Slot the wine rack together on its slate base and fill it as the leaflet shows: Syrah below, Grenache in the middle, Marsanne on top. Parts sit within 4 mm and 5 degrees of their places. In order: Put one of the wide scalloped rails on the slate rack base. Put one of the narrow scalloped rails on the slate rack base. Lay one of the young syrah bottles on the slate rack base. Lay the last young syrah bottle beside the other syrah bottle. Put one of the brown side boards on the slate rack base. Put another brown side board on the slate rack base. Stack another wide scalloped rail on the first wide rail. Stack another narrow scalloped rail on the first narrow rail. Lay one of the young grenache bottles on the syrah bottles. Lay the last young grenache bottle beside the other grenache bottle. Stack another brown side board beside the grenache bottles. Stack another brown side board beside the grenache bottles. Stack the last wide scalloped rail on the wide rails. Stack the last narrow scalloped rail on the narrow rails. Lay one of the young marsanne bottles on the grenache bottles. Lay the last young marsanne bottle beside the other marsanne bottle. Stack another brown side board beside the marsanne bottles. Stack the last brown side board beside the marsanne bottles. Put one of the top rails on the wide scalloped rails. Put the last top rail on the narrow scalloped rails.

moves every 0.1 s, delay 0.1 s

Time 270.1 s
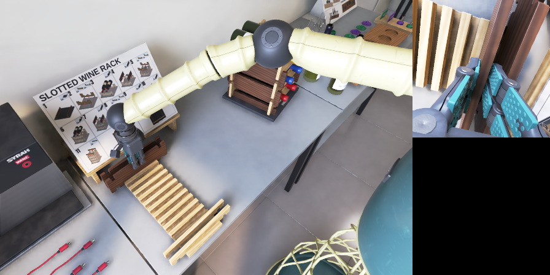C551 R436709391500600500431500572016e542596401

hold
R500499500500500500484
hold
R500500500
hold
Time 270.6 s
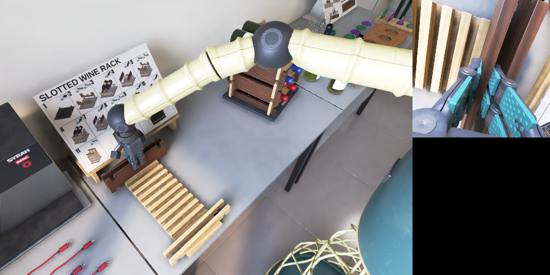C551 R436709391500600500431500572012e542596401

hold
hold
R500490500
R500478500
R500465500
R503458501e507471511
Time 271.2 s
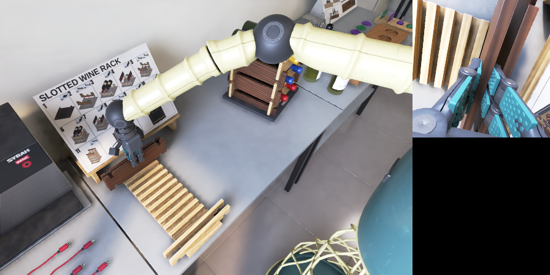C551 R436700391500600500431500572012e543589403

R512456505500502500500
R522457510500504500500
R529459516500507500500
R534463520499511499500
R537468523499513499500e530461528
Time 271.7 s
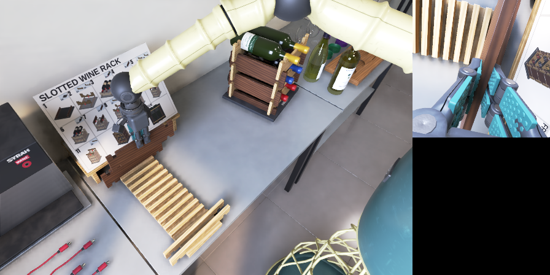C551 R448678397499600501439499579012e554565415

R538470525499513499500e532464527
R538472525499513499500e532466524
R537472526500514499500e532467521
R537472527500514499500e533468519
R536473527500514499500e534470517
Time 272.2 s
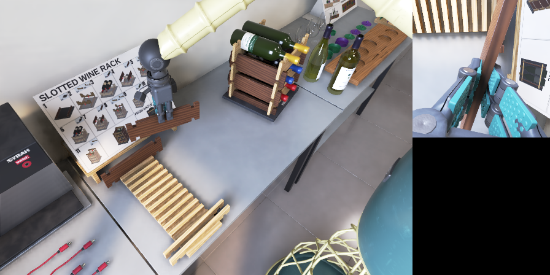C551 R468662411499600501461499592012e572545428

R536474529500514499500e535472516
R537474530500514499500e535474515
R536474531499514499500
R536474531499514499500
R535474531500513499500
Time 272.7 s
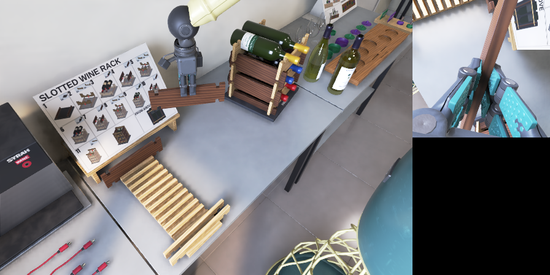C551 R488648428499600500487500599012e592530436

R536475532501513499500e538480511
R535475532500514500500
R535476533500514500500
R535476534500514499500
R536477533500514499500e538487507
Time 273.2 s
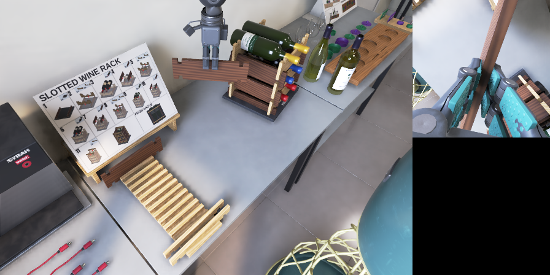C551 R508635446499600500513500599012e613519441

R536478534500514499500e539490508
R536479535500514499500e537490506
R537481534500514500500
R538483533500513500500
R538486533500513499500e534494503
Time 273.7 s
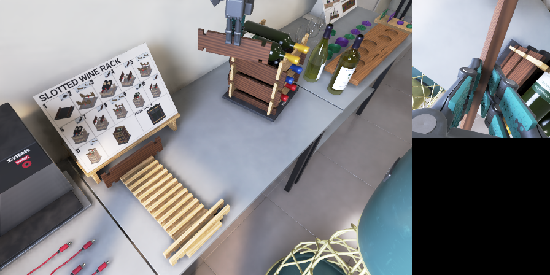C551 R528624465499600500538500592012e635514444

R539489533500514499500e533497504
R539496533500513499500e532499504
R539502532501511500500e530502505
R535513527501508500500e524506507
R527521519500505499500e516509508
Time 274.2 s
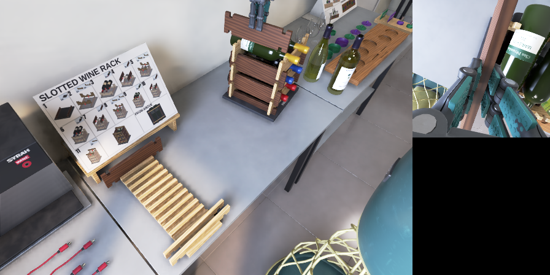C551 R549624482499600500557500582012e652514447

R515525510500502499500
R505522504
R500512500
hold
hold
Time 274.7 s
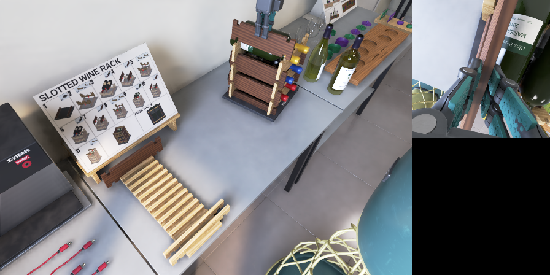C551 R553633485500600500559500581012e653518450

hold
hold
hold
R499499498
R499499498
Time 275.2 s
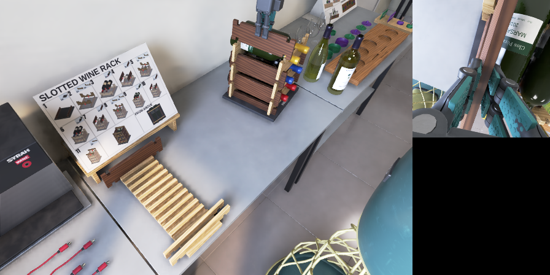C551 R553633485500600500559500581012e653518450

hold
hold
hold
R500502499
R500504498501500499500
R500505498
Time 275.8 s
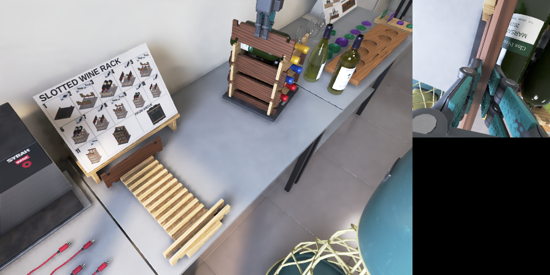C551 R553634485500600500559500581012e652518450

R499504499
R500504499
R500504500
R500505499
R500505499
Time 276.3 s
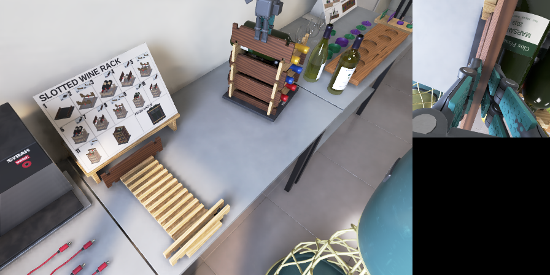C551 R553637485501600501559499581012e650518450

R500504499
R500504499
R500505499
R500505499
R499505499e500504503
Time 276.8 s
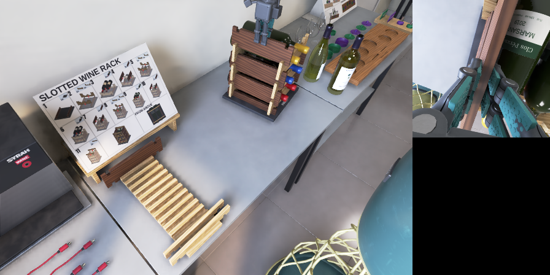C551 R553640485501600501559499581012e649519451

R500505499
R500505499
R500504499
hold
R500502499
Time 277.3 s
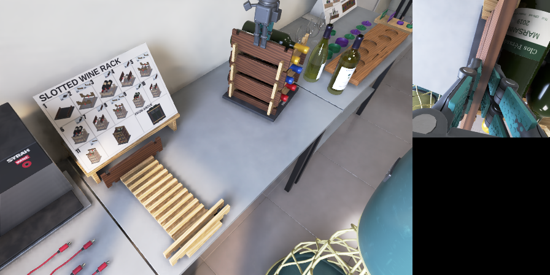C551 R553643485501600501559499581012e649520451

hold
hold
R500501499
R500501500500500500514
R500501500500500500510
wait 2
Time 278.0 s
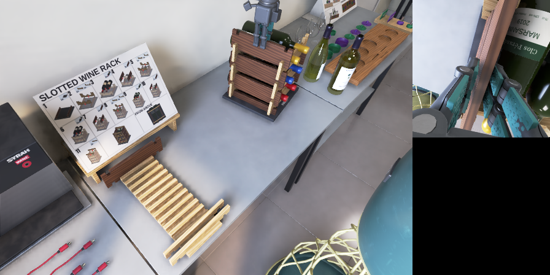C551 R553643485501600501559499581022e649521452

R500497499
R499486499
R498474498500500500494
R493464493500499500500e505487491
R485462488500498500500e499487490
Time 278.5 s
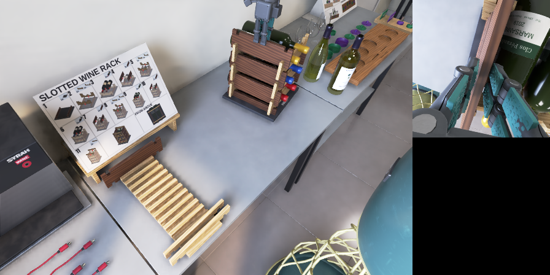C551 R553635484501600501559499581016e651516449

R471472480500495500500e485490491
R460486473500491499500e472495493
R456498470500488499500e466500495
R457505468500487500500e464503496
R458509469500487501500e463506497
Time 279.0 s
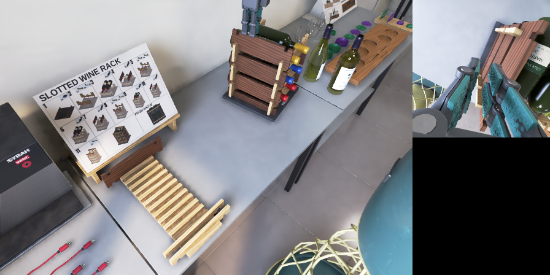C551 R534626471501600501545498589016e636514445

R458512470500486501500e462509497
R457516470500486500500e461512497
R458518470500486500500e462514497
R459519470499486501500
R460520471499487501500
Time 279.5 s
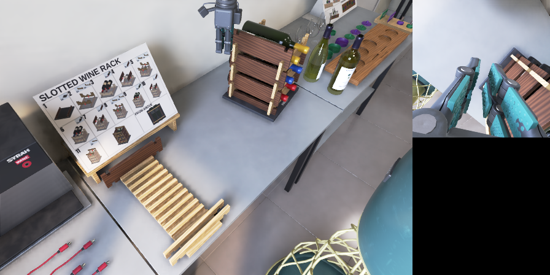C551 R511634454501600501520498598016e614521443

R461521471500487501500
R460523471500486501500e463520493
R460522472500486501500e463524494
R461522473500486501500e463523491
R461523473500486501500e463524489
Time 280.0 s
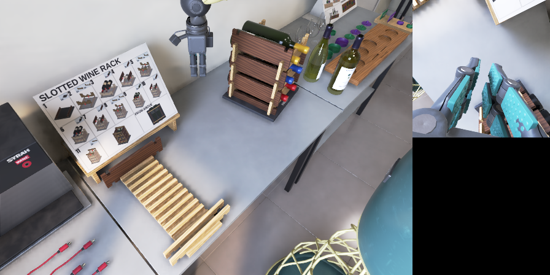C551 R489646438501600501494499600016e592532438

R461524472500486501500e463526488
R461525472500486501500e464527487
R461525473500487501500e465528485
R462525474500487501500e465530483
R462524473500486501500e467531482
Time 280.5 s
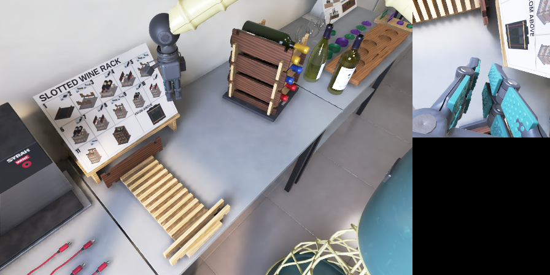C551 R467659423501600500468500595016e572548429

R462525473500486501500e467533480
R462527473500486501500e467535478
R463528474501486501500e469536476
R464529474501487501500
R464530474500487501500
